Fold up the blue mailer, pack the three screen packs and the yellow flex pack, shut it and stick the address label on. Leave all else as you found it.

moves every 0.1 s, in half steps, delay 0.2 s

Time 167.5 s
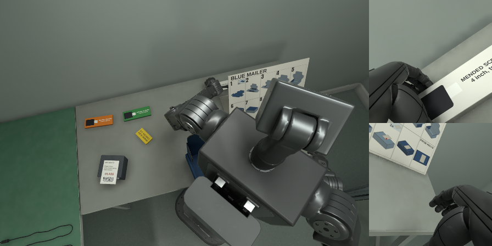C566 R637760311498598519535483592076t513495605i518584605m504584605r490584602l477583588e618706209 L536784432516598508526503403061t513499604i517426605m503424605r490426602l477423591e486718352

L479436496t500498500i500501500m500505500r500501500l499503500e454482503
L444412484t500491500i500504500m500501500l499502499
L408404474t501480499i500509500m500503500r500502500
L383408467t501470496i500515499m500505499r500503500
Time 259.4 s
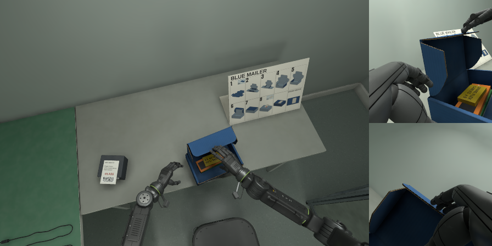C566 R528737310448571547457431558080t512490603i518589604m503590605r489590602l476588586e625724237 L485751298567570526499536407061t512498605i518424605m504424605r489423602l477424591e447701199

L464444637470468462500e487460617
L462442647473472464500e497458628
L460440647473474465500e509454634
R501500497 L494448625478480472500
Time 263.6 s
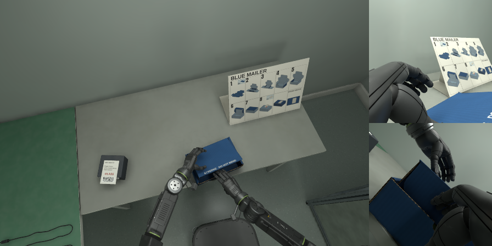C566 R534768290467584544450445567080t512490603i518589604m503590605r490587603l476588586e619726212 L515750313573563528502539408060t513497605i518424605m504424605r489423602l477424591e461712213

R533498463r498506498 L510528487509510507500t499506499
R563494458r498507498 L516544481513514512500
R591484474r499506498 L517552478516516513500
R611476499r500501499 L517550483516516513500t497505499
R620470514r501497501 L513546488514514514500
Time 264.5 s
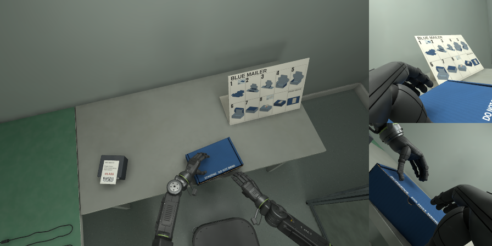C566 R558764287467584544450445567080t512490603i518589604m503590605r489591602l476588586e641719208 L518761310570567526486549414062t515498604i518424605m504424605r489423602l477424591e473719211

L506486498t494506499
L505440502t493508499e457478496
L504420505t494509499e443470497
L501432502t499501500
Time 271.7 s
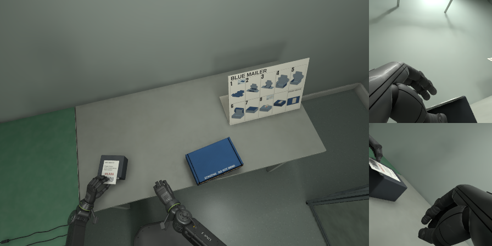C566 R462759282468584544451445568005t513530605i518548605m504548605r489549603l477551592e545715203 L399767291561540568498587450030t513482605i518440605m503439605r489439602l477437592e390726197

hold
Lt500496500i500503500m500503500r500503500l500501500
Lt500494500i500505500m500505500r500505500l500503500
Lt500494500r500505500
Lt500495500i500505500m500505500r500505500l500504500
Lt500495500i500505500m500505500r500505500l500505500
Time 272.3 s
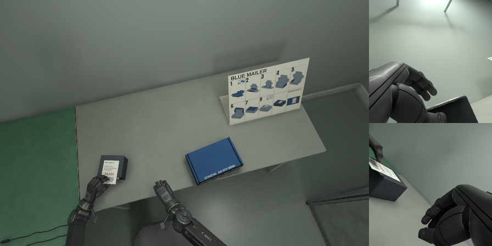C566 R462759282468584544451445568005t513530605i518548605m504548605r489549603l477551592e545715203 L399767291561541568498587450023t513478605i518443605m503442605r489442602l477439592e390726197

Lt500495500i500505500m500505500r500505500
Lt500495500i500505500m500505500r500505500l500505500
Lt500495500i500505500m500505500r500505500l500506500
Lt500495500i500505500m500505500r500505500l500506500
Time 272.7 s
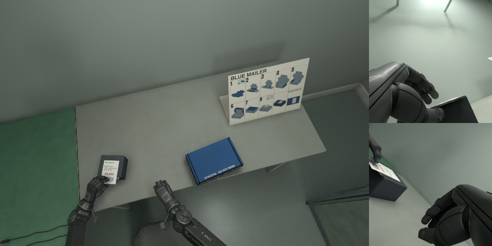C566 R462759282468584544451445568005t513530605i518548605m504548605r489549603l477551592e545715203 L399767291561541568498587450012t513473605i518449605m503448605r489448602l477444592e390726197

Lt500494500i500506500m500505500r500500499l500506500
Lt500499500i500506500m500505500r500500499l500506500
Lt500495498i500502499m500502499r500502499l500507500
Lt501490496i499503498m500503498r500501500l500502499
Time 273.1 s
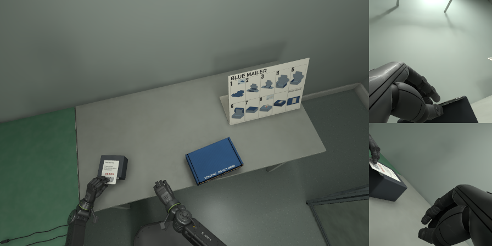C566 R462759282468584544451445568005t513530605i518548605m504548605r489549603l477551592e545715203 L399767291561541568498587450003t513468605i518455606m503452606r489449602l477451592e390726197

Lt502483493i499505496m500504496r500501500l501503499
Lm500505497r501502499l501504499
Lt501484494i500507496m500507497l500503499
Lt501486495
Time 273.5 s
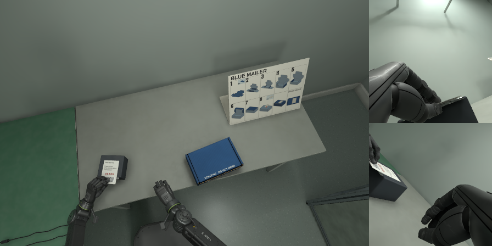C566 R462759282468584544451445568005t513530605i518548605m504548605r489549603l477551592e545715203 L399767291561540568498587450000t513466604i517457606m503452605r489450602l477452592e390726197

L499496498m501508497l501504499
L500484494l501503499
L501472491
L499464487
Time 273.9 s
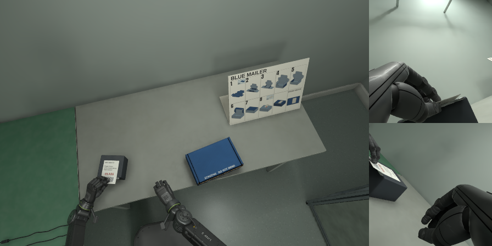C566 R462759282468584544451445568005t513530605i518548605m504548605r489549603l477551592e545715203 L399766291561541568498587450000t513465604i518457605m503453605r490451602l477453592e390726196

L499456486
L500450485t502489496m500504498r500499500
R488496518498490501500 L500442485t502492497i499505498m500503499
R468494554493472503500 L500430483t502490497i498506498e488488449
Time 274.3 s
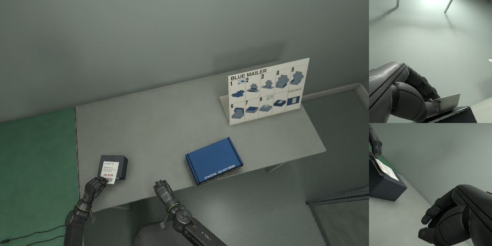C566 R462758282468584544451445568005t513530605i518548605m504548605r489549603l477551592e545715203 L398760289561541568498586450000t513465604i519457605m504455605r490452601l478455591e390726190

R453492588486456503500 L501422480t502488496i498507497m500504498e485486446
R452490605482448503500 L501416482t502487495i499508497e482484445
R458488610481444501500 L515428494502492499500i500509496e508490456
R467484606481444501500 L536450516502476499500e551500471
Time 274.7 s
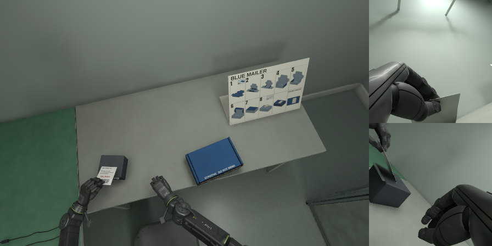C566 R455758290460585535442447561005t513530605i518548605m504548605r489549603l477551592e550713230 L398749287561541568498586449000t513464604i517456605m504455605r490451601l478455591e388723181

R474478603482444503500 L560472536502458499500m500505498e600510490
R483476602482446503500 L575488552502448499500t502490496i499508497m500504498e635512509
R494476588484456502500 L567494549502452499500t502488496m500505498e624506515
R502480559489472500500 L543498532500468500500t502487495i498509497
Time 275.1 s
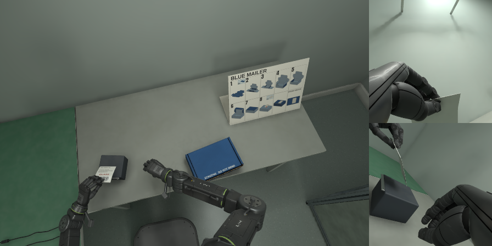C566 R448756306451586512425451545005t513530605i518548605m504548605r489549603l477551592e547696266 L404742290550541576505586450000t513464604i518456605m503455605r490451601l477455591e400724178

R503486529495486498500 L520498513i498509496
Lt501492497i499507497m500503499r500499501
hold
hold
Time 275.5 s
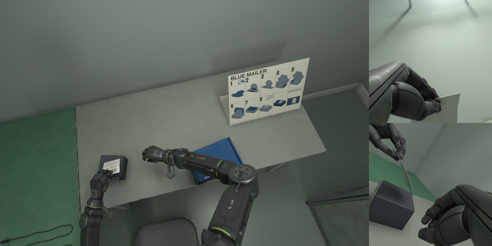C566 R448753315449586499419453535005t513530605i518548605m504548605r489549603l477551592e542686278 L411741296536541584514586452000t513465604i517456605m503455605r490451601l477455591e410724179

Lm501503498r500501500
hold
R499500498 L498500501
R497500499
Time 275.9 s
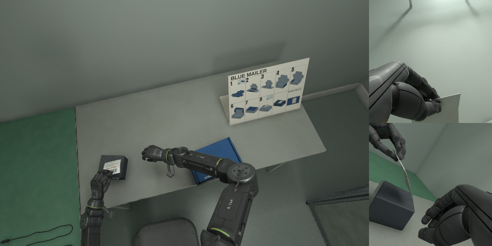C566 R448753315450586499419453535005t513530605i518548605m504548605r489549603l477551592e542686278 L411741296536541584514586452000t513465604i518457605m504455605r490451602l477455591e410724179

L497500499
hold
hold
hold
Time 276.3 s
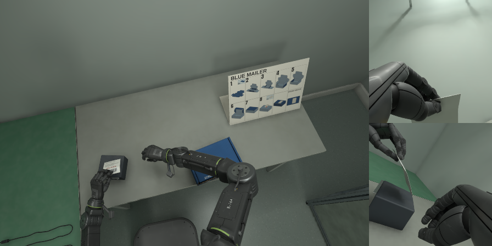C566 R447753315450586499419453535005t513530605i518548605m504548605r489549603l477551592e542686278 L411741296536541584514586452000t513465604i518457605m504455605r490451602l477455591e410724180

B500498500
B500494501
B499487502
B498479502
B498472503
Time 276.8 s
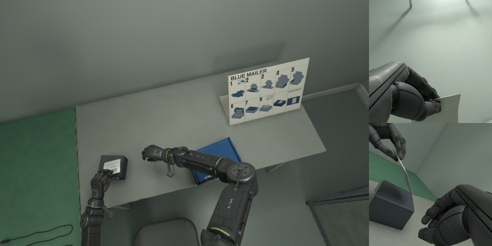C566 R448753316450587499419453535005t513530605i518548605m504548605r489549603l477551592e544686279 L412742297536541584514586452000t513465604i518457605m504455605r490451602l477455591e413724180

B498465504
B498459505
B497454505
B497449506
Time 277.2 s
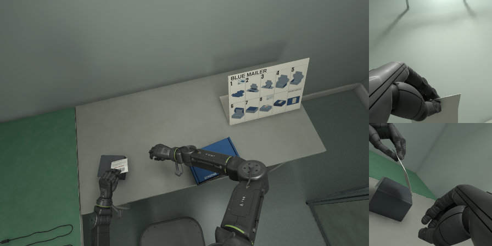C566 R460753317450587499418453534005t513530605i518548605m504548605r489549603l477551592e558686282 L424741298535541584515586452000t513465604i518457605m504455605r490451602l477455591e427724181

B497444506
B497440507
B496437507
B496435507
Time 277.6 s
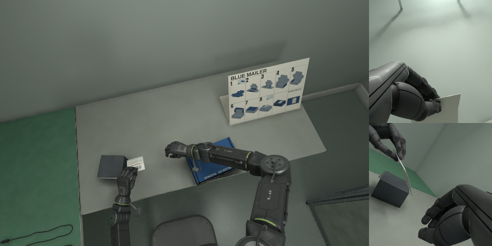C566 R480753320450587498418453533005t513530605i518548605m504548605r489549603l477551592e579686286 L444741300534541585516586452000t513465604i518457605m504455605r490451602l477455591e451724184

B496434507
B496433508
B496433508
B496433507
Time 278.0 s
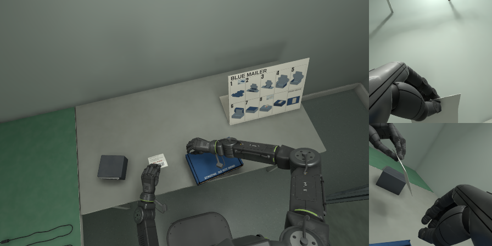C566 R506753324450586497417453531005t513530605i518548605m504548605r489549603l477551592e605686293 L470741303532541586516586453000t513465604i518457605m504455605r490451602l477455591e479724187

Lt502491497i499506498 B497435507
B497438507
B496441507
B496445506
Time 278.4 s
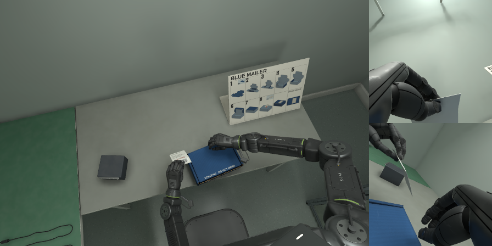C566 R531753329450586495417453529005t513530605i518548605m504548605r489549603l477551592e631686300 L496741307530541586517587453000t513465604i518456605m504455605r490451602l477455591e507724192

B497449506
B498455505
B498460505
B498467504
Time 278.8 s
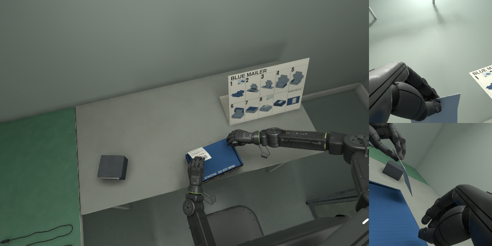C566 R554753334450586494416453527005t513530605i518548605m504548605r489549603l477551592e651686306 L519741311528541587518587453000t513465604i518456606m504455605r490451602l477455591e529724195

B498473503
B499480502
B499487501
hold
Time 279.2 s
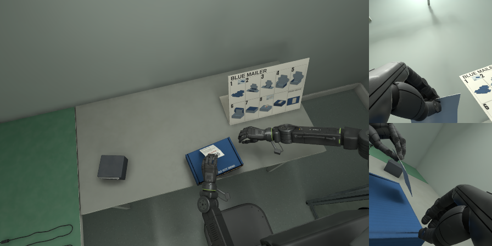C566 R564753336450586494416453527005t513530605i518548605m504548605r489549603l477551592e662686309 L529741313527541587519586453000t513465604i518456606m504455605r490451602l477455591e541724197

hold
hold
L505512502500508500500
L516522507502514499500
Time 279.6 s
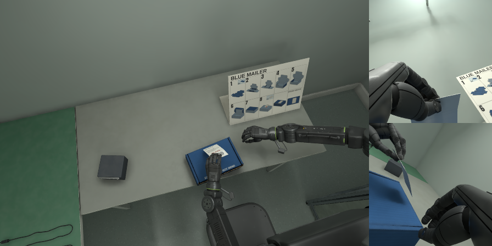C566 R565753336450586494416453526005t513530605i518548605m504548605r489549603l477551592e663686309 L531742314527541587519586454000t513465604i518456606m504455605r490451602l477455591e542724197

L516534507
L508542503e485506521
L504544499e484504515
L501546493
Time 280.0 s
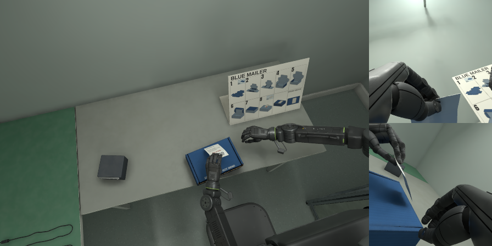C566 R566753336450586494416453527005t513530605i518548605m504548605r489549603l477551592e663686309 L533745315532540586517587453000t513465604i518456606m504455605r490451602l477455591e541725201

L502544488
L504544488
L505542485e497502508
L506542483e488502503
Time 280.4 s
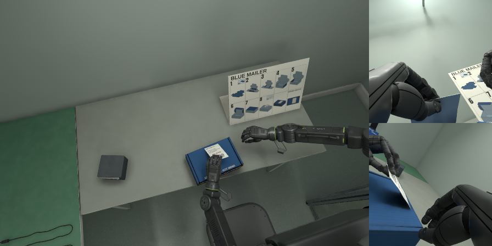C566 R565753336450586494416453526005t513530605i518548605m504548605r489549603l477551592e663686309 L533753314532540586516587453000t513465604i518456606m504455605r490451602l477455591e540726203

L507542480498502501500
R491500495499500498500 L507538480
R451502485499498492500 L505528485
R403506472497496482500 L503514490
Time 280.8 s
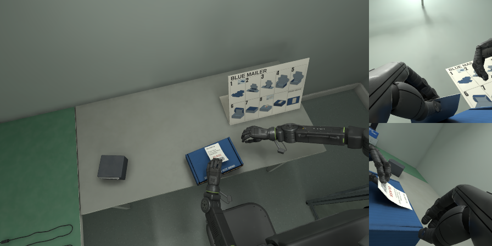C566 R565753336450587494416453527005t513530605i518548605m504548605r489549603l477551592e663686309 L535761311533540585516587453000t513465604i518456606m504455605r490451602l477455591e539726203

R365508464497494475500
R347512458497494471500
R345512457499494470500
R353514460499494470500
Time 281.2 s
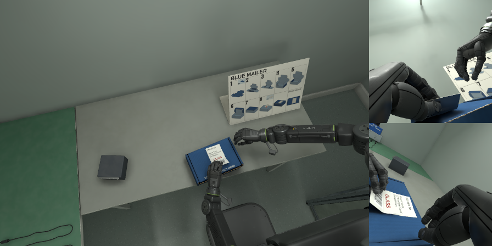C566 R547756331460591490410464525005t513530605i518548605m504548605r489549603l477551592e645683316 L535763310533541585516587453000t513465604i518456606m504455605r490451602l477455591e539726203

R396530471500496478500
R445546486
R483548494
R499536498
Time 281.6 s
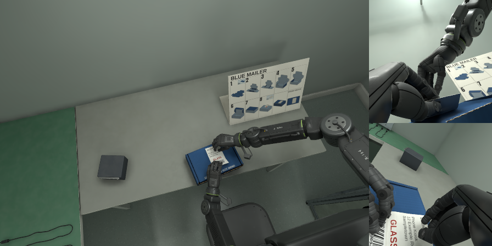C566 R528761326473596488406476523005t513530605i518548605m504548605r489549603l477551592e620679317 L534763310533541585516587453000t513465604i518456606m504455605r490451602l477455591e539726203

R504520499
R501512497
hold
Rt499496501
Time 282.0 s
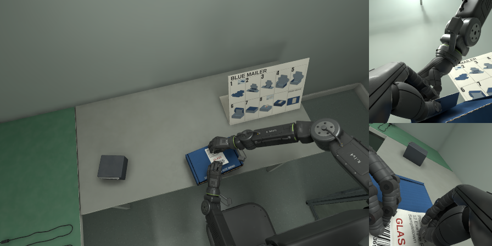C566 R528764326473596489406476523002t513533604i518548605m504548605r489549603l477551592e618682316 L535762310533541585516587453000t513465604i518456606m504456605r490451602l477455591e539726203

hold
Rt498495501
Li499507497m500502500
Rt498495502
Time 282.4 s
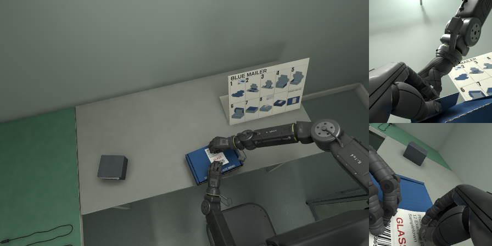C566 R528764326473596489406477523002t513533604i518548605m504548605r489549603l477551592e618681316 L535763310533541585516587453000t513465604i518456606m504456605r490451602l477455591e539726203

Rt498494502 Lt501495499i500504499m500501500
Lt500499500i501500500m500500499
Lt500501500i500499500m500499499r500499500l500499500
Rt498493502 Lt500502500i500498500m500498500r500498500l500498500
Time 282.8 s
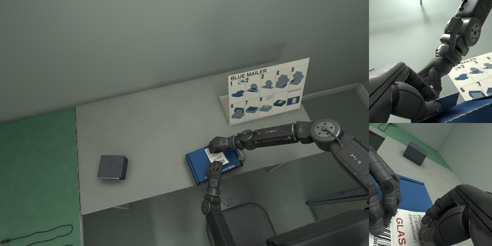C566 R528764326473596489406477523003t513533604i518548605m504548605r489549603l477551592e618681316 L535763310533541585516587453000t513465605i518456606m504456605r490451602l477455591e539726203

Lt500502500i500497500m500497500r500497500l500497500
Rt498492502 Lt500503500i500497500m500496500r500496500l500496500
Lt500510499i500491499m500491500r500491500l500494500
Rt497491502 Lt500513499i500490500m500491501r500491500l499490500
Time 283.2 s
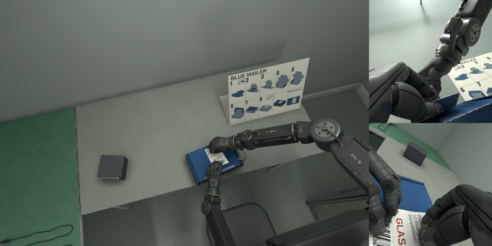C566 R528764326473596489406477523003t513533604i518548605m504548605r489549603l477551592e618681316 L535763310533541585516587453001t513467605i518454606m504453605r490449602l478453591e539726203

Lt500513499r500494500l499491500
Lt500510499r500499500
Rt497490502 Lr500503500
Lt500508500
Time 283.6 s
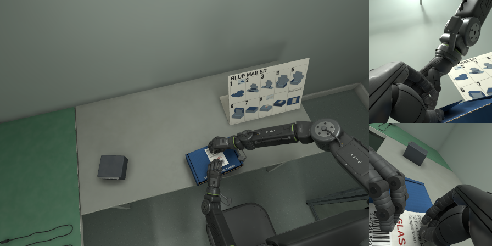C566 R528764326473596489406477523003t513532604i518548605m504548605r489549603l477551592e618681316 L535762310533540585516587453020t512477604i518444606m504444605r490440602l477443591e539726204

hold
Lt500508501
Rt496489502 L502504488
L507506475
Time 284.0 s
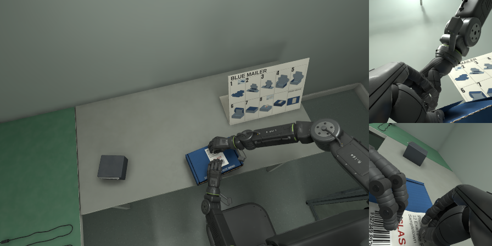C566 R528764326473596489406476523003t513532604i518548605m504548605r489549603l477551592e618681316 L535762310533540585516587453021t513477603i518443606m504444606r490443602l477442591e539726204

L514508464t500508502
Rt496489501 L516508455t501509502
Rt496488501 L503500443
L475482422
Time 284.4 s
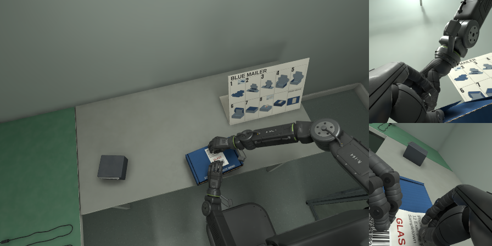C566 R528764326473596489406476523003t513532604i518548605m504548605r489549603l477551592e617681316 L536762307533541585516587453021t513477603i518443606m504444606r490443602l477442591e541725200

L445466412t500510502e475474417
L422458419t500504501e458474422
Rt497488503 L408458431t500495500e447476437
Rt497488503 L402458442t500492499e445478449
